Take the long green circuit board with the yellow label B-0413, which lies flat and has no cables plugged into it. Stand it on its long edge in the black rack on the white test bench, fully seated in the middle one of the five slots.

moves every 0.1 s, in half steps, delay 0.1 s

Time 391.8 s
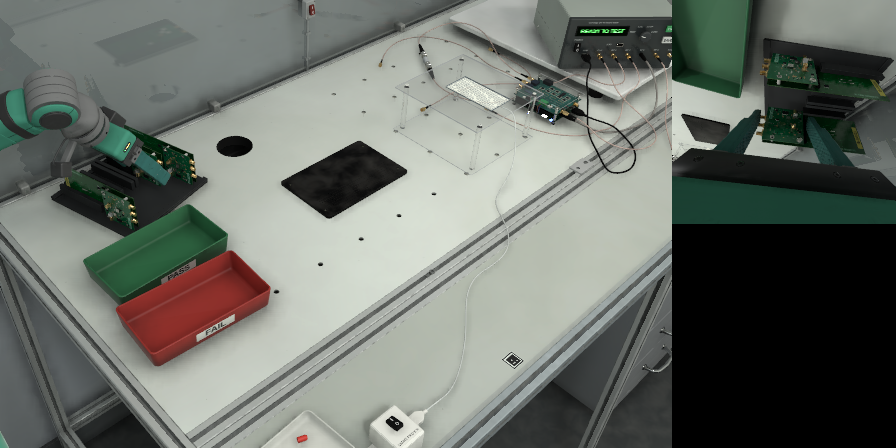C541 R416713524528583549415497553083e308691471

R500500500501500502500
R500500500
hold
R498504501
R500508500
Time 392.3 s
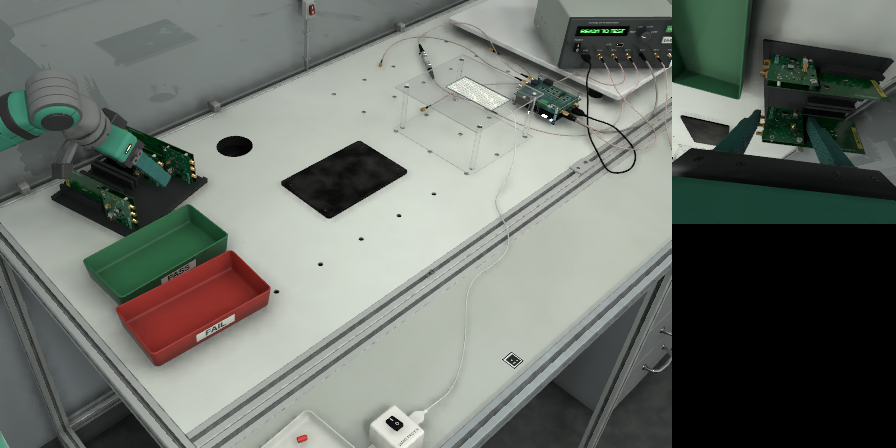C541 R416714524527583549415496553083e309691471

R500508500
R498508501502500501500
R498510501
R500510500
R500508500
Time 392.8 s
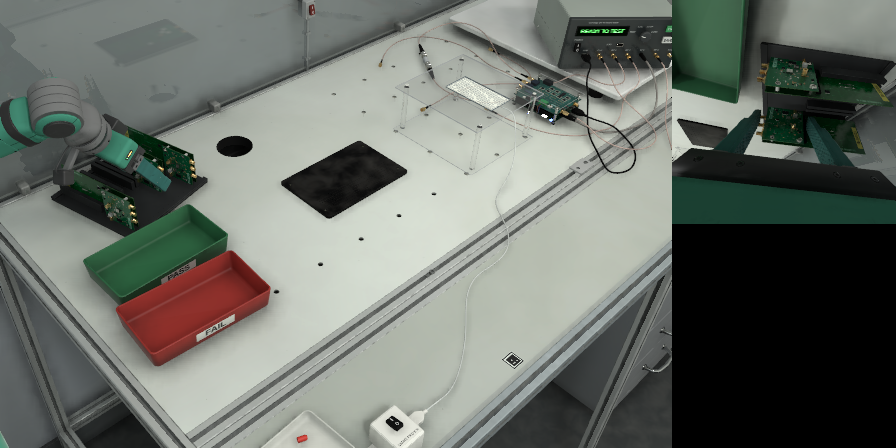C541 R415716525526583550415495553083e308692470

R500508500
R500508500
R500508500
R500510500
R500510500
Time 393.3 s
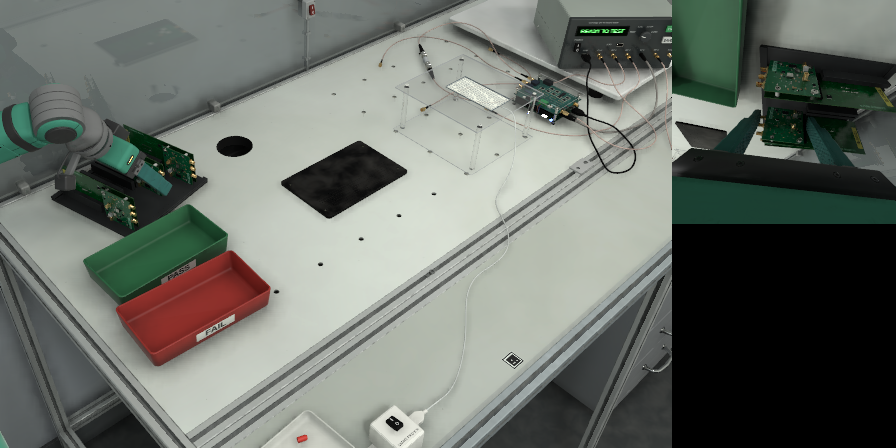C541 R416719525526582550415495553083e308693469

R500508500
R500506500
R500508500e502510493
R500508500
R498508501
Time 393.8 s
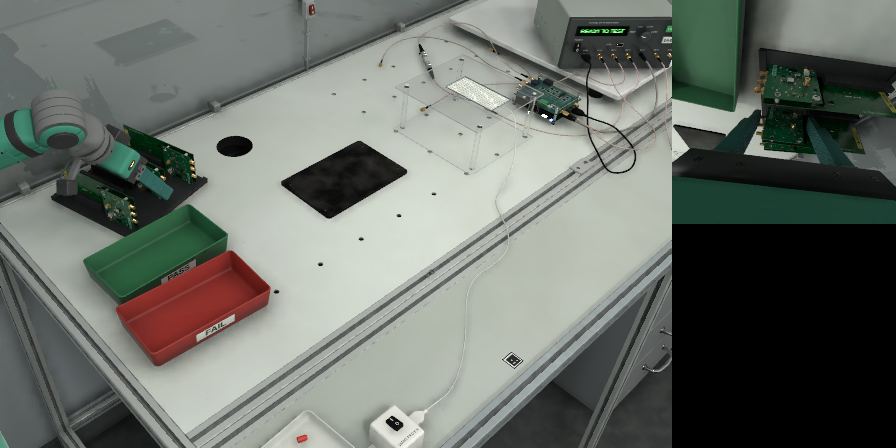C541 R416722525526583550415495553083e308695468

R500508500499500498500
R500510500499500496500
R500508500497500497500
R500506500
R500506500
